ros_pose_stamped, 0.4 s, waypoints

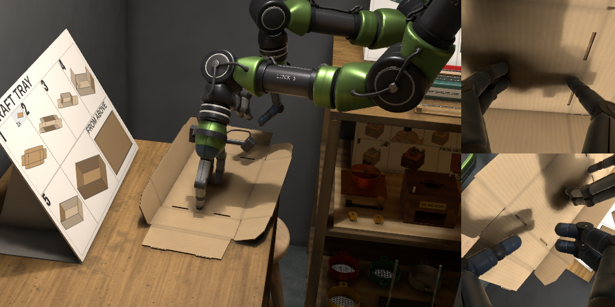R 468 -53 907, 26 47 -85, 59 62 52, 40, tips 0 -29 129, 12 28 131, -12 28 131. L 540 125 839, 3 -1 -100, 13 99 0, 79, tips 0 49 146, 12 -48 146, -12 -47 147. Camera 404 1418 1642, 6 -87 -48, -99 -10 6
right_pose: {position: {x: 0.4684, y: -0.0535, z: 0.9066}, orientation: {x: 0.339, y: 0.899, z: 0.275, w: 0.039}}
right_gripper: {position: 0.0395}
right_thumb: {thumb_x: 0.0000, thumb_y: -0.0289, thumb_z: 0.1292}
right_index: {index_x: 0.0115, index_y: 0.0278, index_z: 0.1306}
right_middle: {middle_x: -0.0115, middle_y: 0.0278, middle_z: 0.1306}
left_pose: {position: {x: 0.5397, y: 0.1246, z: 0.8395}, orientation: {x: 0.065, y: 0.998, z: -0.003, w: 0.016}}
left_gripper: {position: 0.0791}
left_thumb: {thumb_x: 0.0000, thumb_y: 0.0485, thumb_z: 0.1460}
left_index: {index_x: 0.0115, index_y: -0.0479, index_z: 0.1464}
left_middle: {middle_x: -0.0115, middle_y: -0.0474, middle_z: 0.1466}

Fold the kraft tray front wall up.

right_pose: {position: {x: 0.4198, y: -0.0370, z: 0.8859}, orientation: {x: 0.494, y: 0.822, z: 0.279, w: 0.047}}
right_thumb: {thumb_x: 0.0000, thumb_y: -0.0289, thumb_z: 0.1291}
right_index: {index_x: 0.0115, index_y: 0.0277, index_z: 0.1307}
right_middle: {middle_x: -0.0115, middle_y: 0.0277, middle_z: 0.1307}
left_pose: {position: {x: 0.5385, y: 0.1265, z: 0.8305}, orientation: {x: 0.061, y: 0.998, z: 0.000, w: 0.017}}
left_gripper: {position: 0.0809}
left_thumb: {thumb_x: 0.0000, thumb_y: 0.0511, thumb_z: 0.1455}
left_index: {index_x: 0.0115, index_y: -0.0449, index_z: 0.1474}
left_middle: {middle_x: -0.0115, middle_y: -0.0470, middle_z: 0.1466}
